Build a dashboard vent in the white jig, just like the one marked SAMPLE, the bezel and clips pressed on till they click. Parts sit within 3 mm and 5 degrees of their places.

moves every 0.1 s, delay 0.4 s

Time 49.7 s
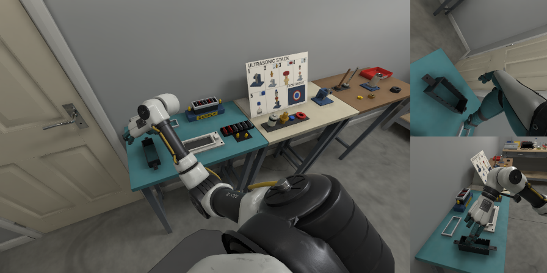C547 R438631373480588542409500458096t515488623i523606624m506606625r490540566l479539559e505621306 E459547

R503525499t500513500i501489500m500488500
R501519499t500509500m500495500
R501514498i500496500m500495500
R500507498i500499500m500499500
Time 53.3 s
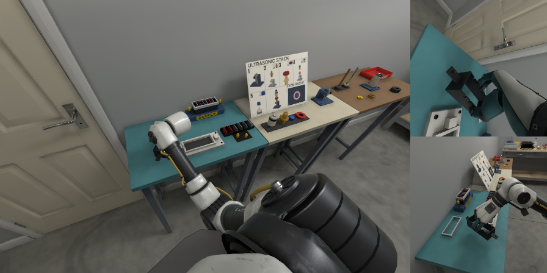C547 R458641380509588546402500519046t515515624i524577625m506577625r490541557l478541551e514630294 E459547

R524497506501521499500
R524497506500521500500
R524498507500520500500
R525498507500520499500
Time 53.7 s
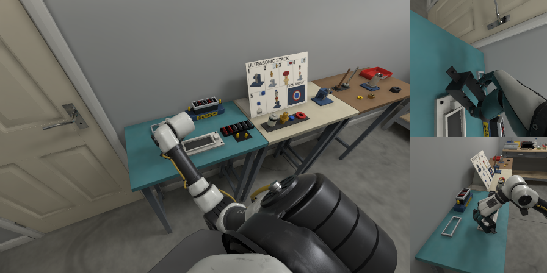C547 R467640382520588542409500542046t515515624i524577625m506577625r490542556l478542551e516631293 E459547

R525499507500520499500
R525498507501521500500
R524500507501521500500
R524502507500521499500
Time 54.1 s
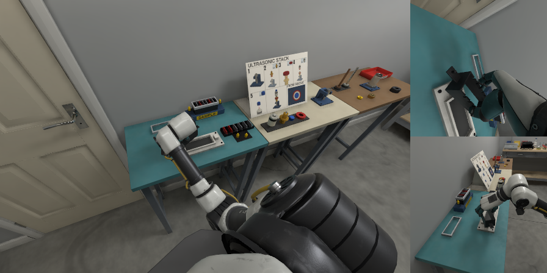C547 R477640385531588535425500566046t515515624i524577625m506577625r490542556l478542551e518631293 E459547

R521506506500518499500
R516512504500515499500
R509513502500510500500
R504507500
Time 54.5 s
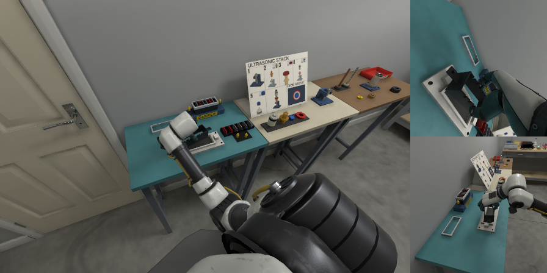C547 R489641388540588524449500586046t515515624i524577625m506577625r490542556l478542551e521630296 E459547

hold
hold
hold
R497502500501500499500
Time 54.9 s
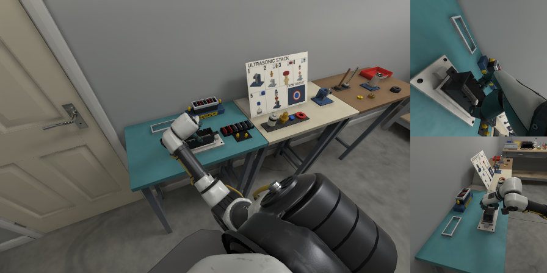C547 R494646389543588517463501593046t515515624i524577625m506577625r490542556l478542551e522630297 E459547

R495506501501499498500
R496509500
R498509499
R500508498
R500506499t501522496i499489499m500489498r500501500
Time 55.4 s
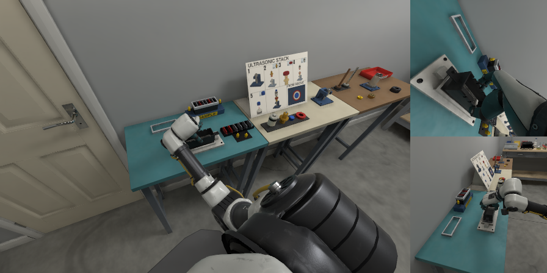C547 R493646389544588517462500593046t515515624i524577625m506577625r490542556l478542551e522630297 E459547

Rt500508499i500496499m500496499
R500499499t500499500i500501500m500501500r500499500
Rt500497500i500503500m500503500r500499500
R500496499t500495500i500505500m500505500
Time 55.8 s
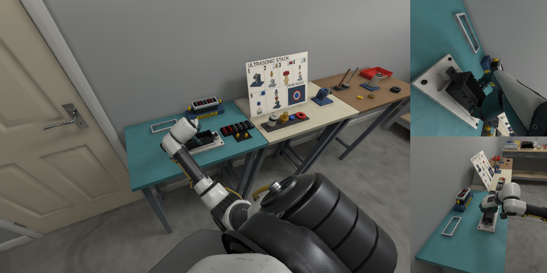C547 R493650390545587518462501592046t515515624i524577625m506577625r490542556l478542551e521631295 E459547

R499488499t500490500i500512500m500511500r500500503l501498502
R499479499t500492500i500508500m500508500r500499504l500499503
R499471499t500496500r500499507l501498505
R500468498l500499503
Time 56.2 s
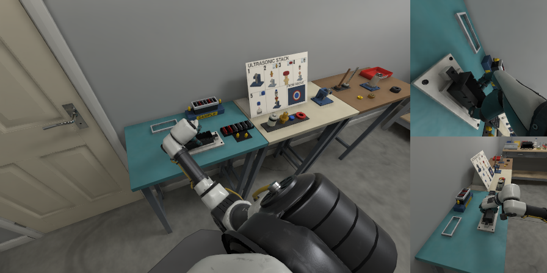C547 R493651390545587518462501592051t515513624i524579625m507579625r490542556l478542551e521631295 E459547

R500467498t500501500r500500504
R500469499r500500502l500500502
R500479499r500500502
Rr500500502
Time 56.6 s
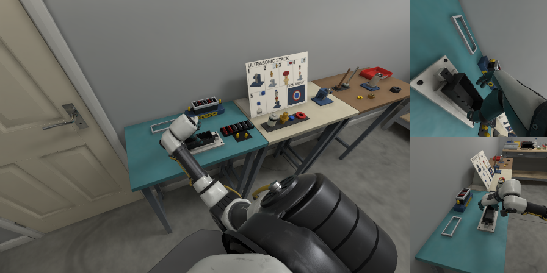C547 R493643390545587518462500592068t515505624i524588625m507588625r490540562l478540555e520630298 E459547

Rl501500502
hold
hold
B503497495
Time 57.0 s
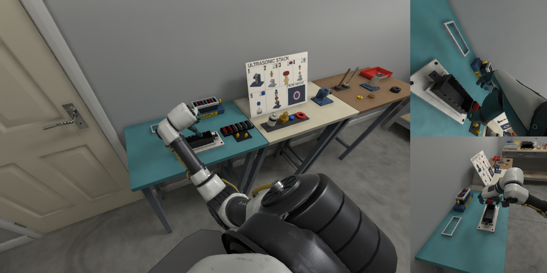C547 R493634390545588518461500592067t515506624i524588625m507588625r490540565l478540557e518628301 E459547

B511487483
B521475467
B527466455
B529464452
B525469459
